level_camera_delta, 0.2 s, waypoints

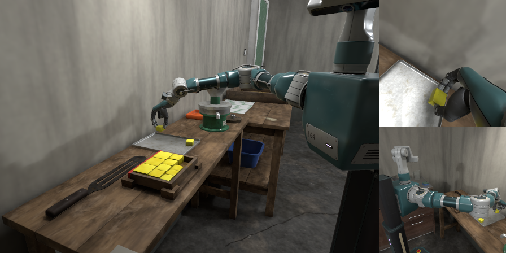R -148 340 1099, -2 100 0, -88 -2 47, 32, tips 15 22 125, 24 68 126, 6 69 125, -10 41 61, -21 40 55. Base. Camera 418, 0 30 95, 100 0 0

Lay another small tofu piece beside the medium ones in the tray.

R530490400500551499486t501505499i499497499m500498500r500500500l500499500 B500500500
